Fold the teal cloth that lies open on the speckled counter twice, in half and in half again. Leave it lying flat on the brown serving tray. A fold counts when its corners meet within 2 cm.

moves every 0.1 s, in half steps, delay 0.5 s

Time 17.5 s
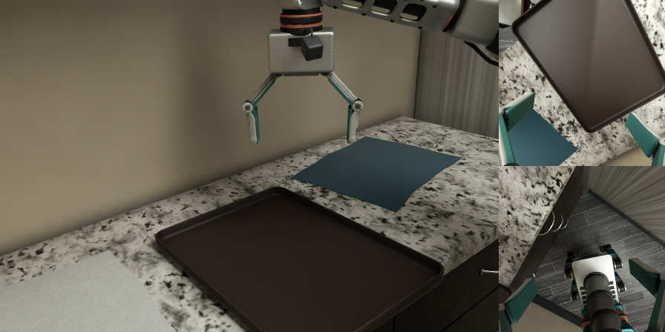C523 R649556418500600500599500485144e729486391 L518570435500600500401500515144e598528424

hold
L501510511500510500500
L503524531500528500493
L508542555500550500500
L511554573500568500496
L517560585500578500500
L522560591502584501496
L531554596502584501500
L539550598502586501496
L553542601503586500500
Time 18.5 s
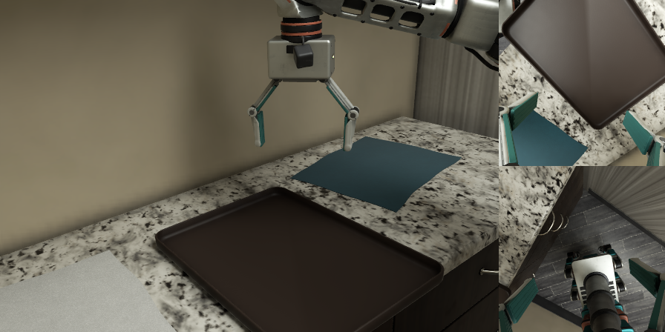C523 R649556418500600500599500485144e729486391 L519576442500600500408500539133e598531424

L563532604503584500496e511522496
L574524603503584500500e511522496
L581520600503582500496e511514496
L588520598503580500500
L591518598503578500496
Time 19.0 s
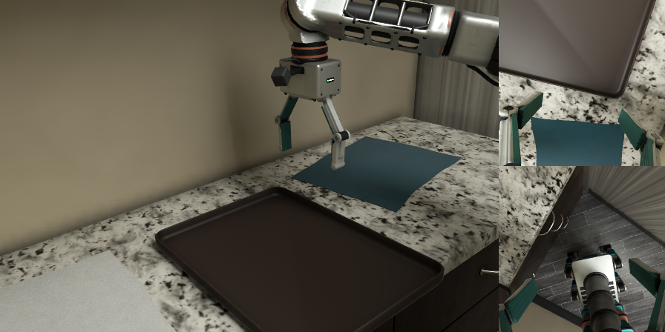C523 R649556418500600500599500485144e729486391 L527588465500600499455501589122e599536424

L594520593503576500500
L595520589503576500497
L594522585503572500500
L593520579503568500500
L580518569503558500500
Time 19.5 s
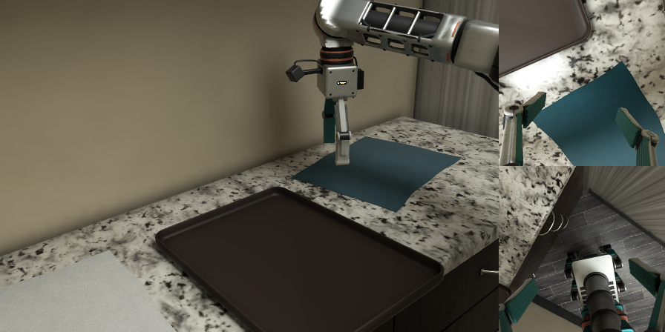C523 R650556418500600500599500485144e729486391 L546593486500600499514501599113e601538423

L564514554501546498500
L541510535501530498500
L521504519
hold
hold
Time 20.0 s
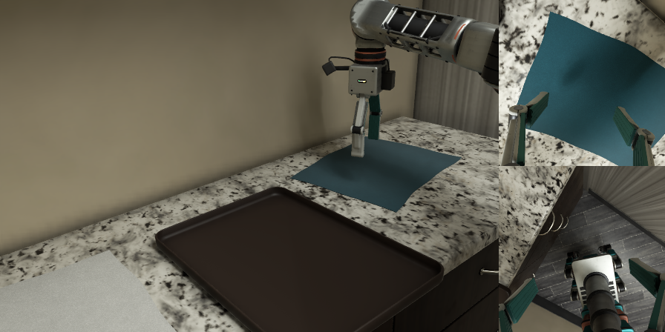C523 R650556418500600500599500485144e729486391 L564597502499600499557501582110e596538425

L500498500503500500500
hold
L500500500
hold
Le499492502
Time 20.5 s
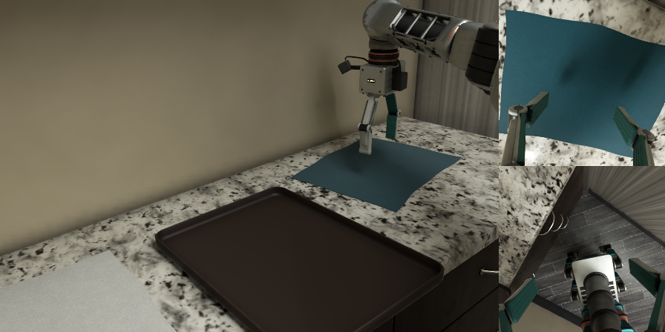C523 R650555418500600500599500485144e729486391 L569598506500600499568501574110e592538426

Le503478500
Le503468500
L500500500e500464500
Le496462502
Re500500500 Le493464499
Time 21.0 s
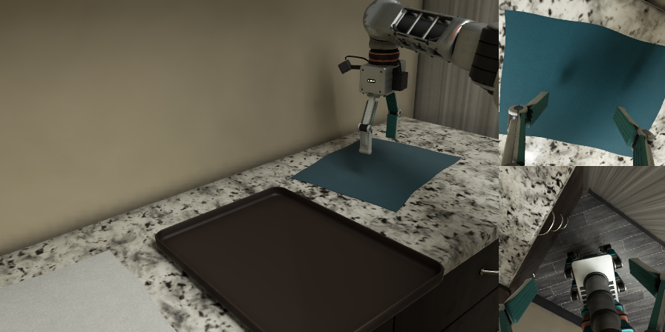C523 R649555418500600500599500485144e729486391 L569599506500600500568500574110e594538425

Le493466499
Le493468499
Le491466498
Le487468500
Le483464499
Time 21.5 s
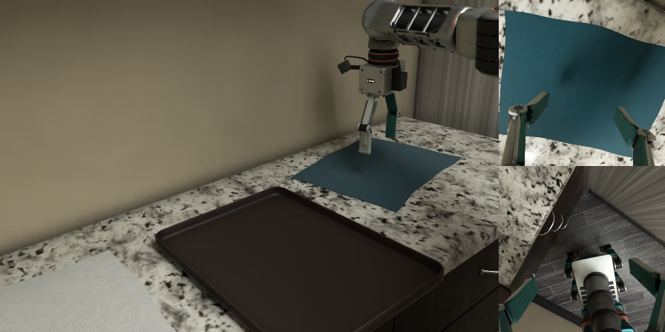C523 R649556418500600500599500485144e729486391 L569598506500600500568500574110e593531425

Le479466501
Le481468498
Le483476499
hold
hold
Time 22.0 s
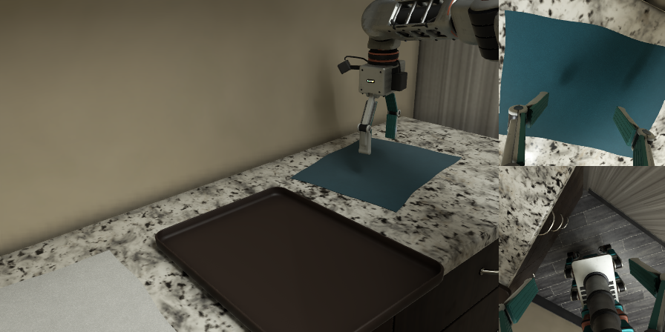C523 R649556418500600500599500485144e729487391 L569599506500600500568500574110e591523425

hold
hold
L500522500
L500546503e499534507
L500566503e504552508
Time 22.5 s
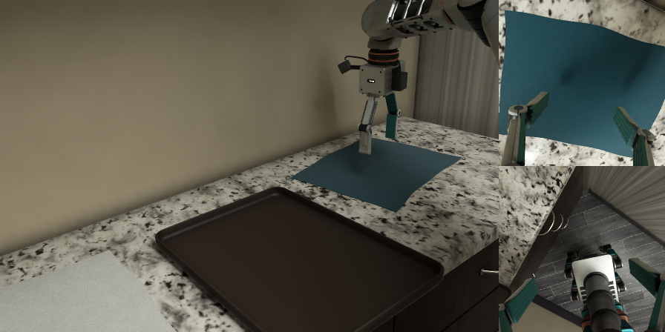C523 R650556418500600500599500485144e729486391 L569598506500600500568500574110e588519425

L499568504e504556508
L500560503
L500546503
L500530500
hold
L500514500500500500497
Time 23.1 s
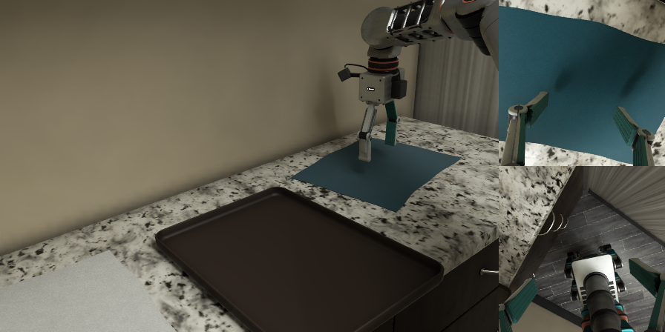C523 R649556418500600500599500485144e729487391 L569606507500600500568500574110e588526426

L500514500
hold
hold
hold
L498508499498500499490
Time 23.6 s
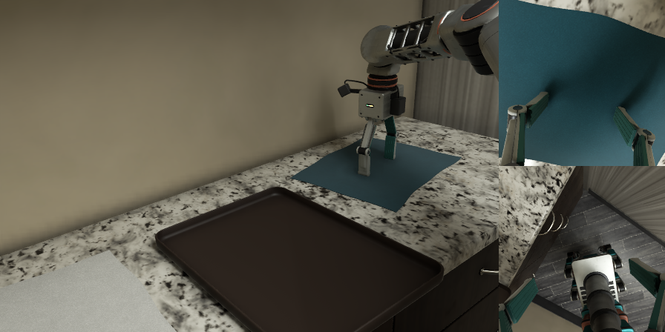C523 R650555418500600500599500485144e729487391 L569612507500600500568500574111e588530427

L498502499498500499490
L498504499498500499490
L498502499500500500490
L500500500500500500490
L501502498500500500490
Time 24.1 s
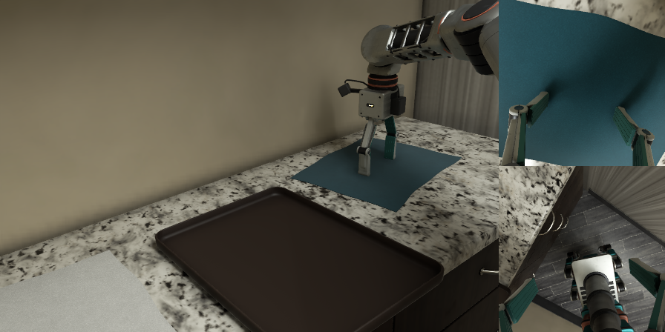C523 R650555418500600500599500485144e729487391 L569611507499600500568500573100e588529426

L500502500500500500490
L501504498498500499490
L500504500498500499490
L500506500498500499493
hold
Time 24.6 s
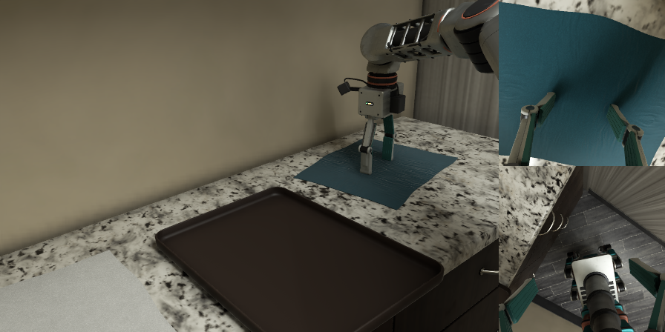C523 R650555418500600500599500485144e729487391 L569611507500600500568500573081e588529426

L500506497500500500490
hold
L501506498500500500497
hold
L500506500500500500490
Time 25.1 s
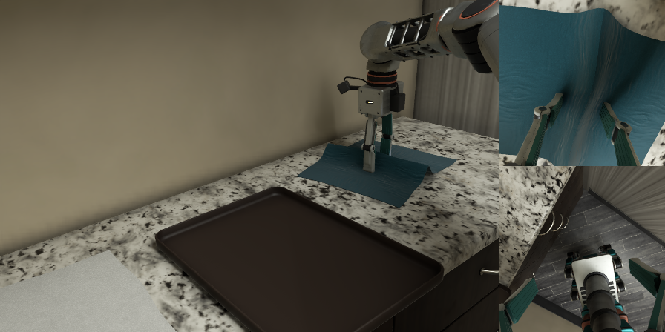C523 R650555418500600500599500485144e729487391 L569610507500600500568500573065e587529427

L500506500500500500490
L500504500500498500497
hold
hold
hold
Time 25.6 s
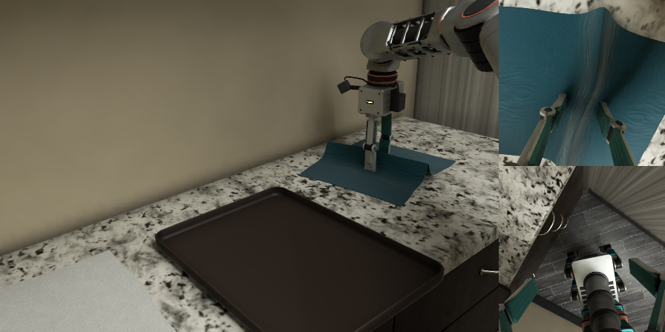C523 R650555418500600500599500485144e729487391 L569610507500600500568500573043e588528426

L500504500498500499490
L500504500498500499490
L498504499500500500497
hold
hold
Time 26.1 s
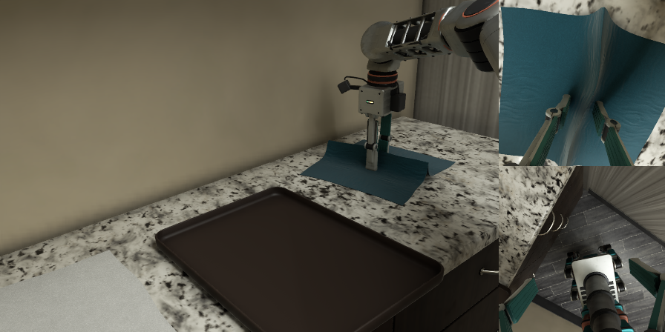C523 R650555418500600500599500485144e729487391 L569610507500600500568500574040e588528426

hold
hold
hold
hold
hold
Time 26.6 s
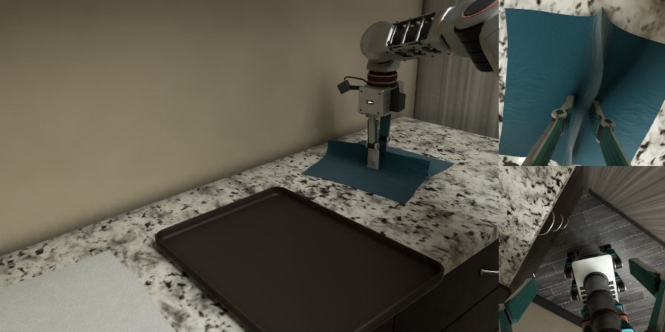C523 R650555418500600500599500485144e729487391 L569610507500600500568500574027e588528426

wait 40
L500504500498500499490
L500504500498500499490
L500506500500500500490
L500504500500500500494
L501504498
hold
hold
hold
L500504500500500500494
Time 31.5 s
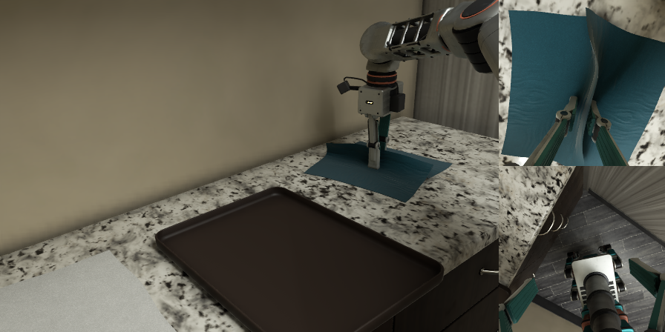C523 R650555418500600500599500485144e729487391 L569610507500600500568500573017e588529426

L500504500500500500494
L500504500500500500495
hold
hold
hold
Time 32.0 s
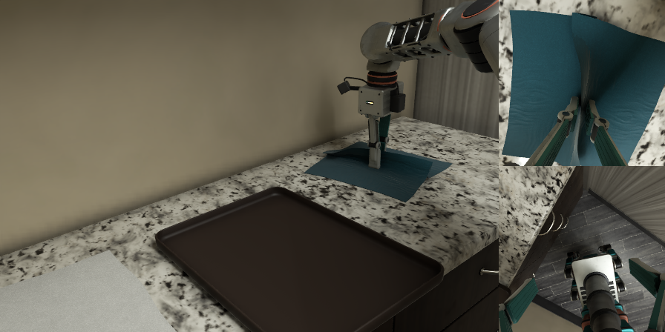C523 R650555418500600500599500485144e729487391 L569611507500600500568500573004e588529426

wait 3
Re500498500 Le508514499
Le513526500
Le517532498
Le515532497
Le512530497
Le510532497
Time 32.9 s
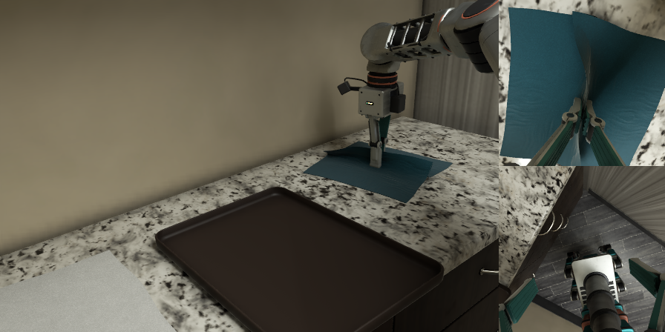C523 R650555418500600500599500485144e729487391 L569611507500600500568500573003e588529426

Le506532499
Le504532498
Le500532500
Le501534498
Le498536499
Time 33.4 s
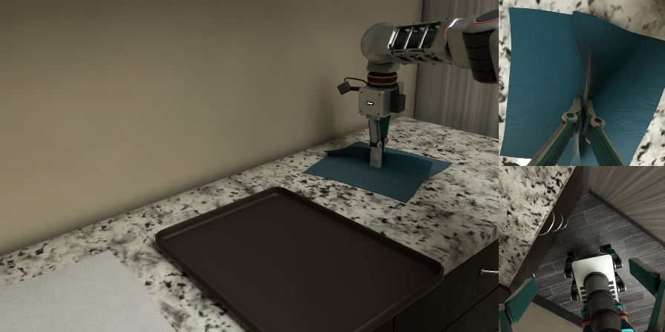C523 R650556418500600500599500485144e729486391 L569611507500600500568500574003e591536426

L493494492501502493500
L483478479502502484500
L469458462506504474500
L461442443507506465500
L453440427507510465500
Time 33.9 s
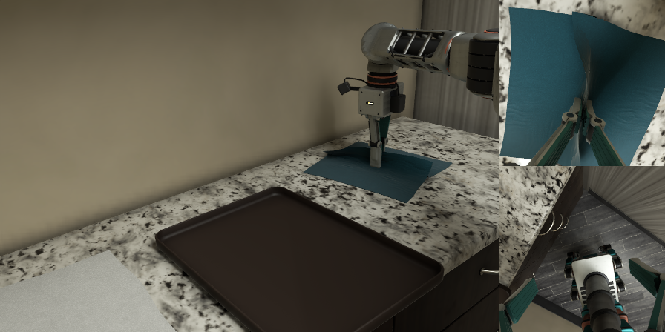C523 R650556418500600500599500485144e729486391 L569611507500600500568500574003e592542426

L449446413509510466500
L451454404508510471500
L453462396507512475500e500454500
L455472390506512479500e501476498
L453480389507512482500e497492500
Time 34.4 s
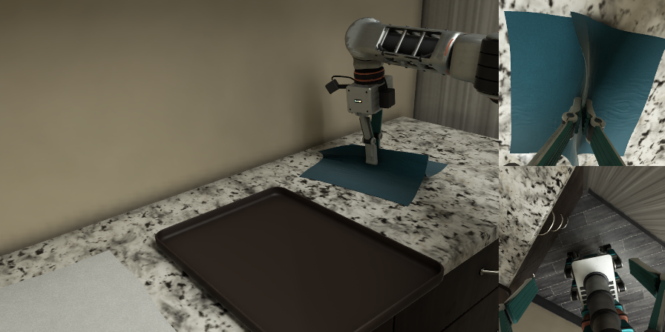C523 R650555418500600500599500485144e729486391 L564604500516599504569486571003e597538425

L456490388506512487500e496496502
L460498389505512491500e493500502
L462504393505512494500e492492501
L459510398504510498500
L454510404503508500500
